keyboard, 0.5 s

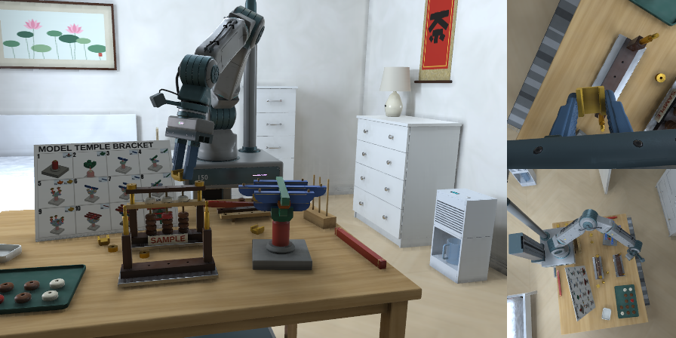R -155 193 900, -16 97 -16, -71 0 70, 31. Base. Camera 1217, 0 20 98, 100 -1 0

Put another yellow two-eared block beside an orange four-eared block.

> d60 r1 w31 e20 x5
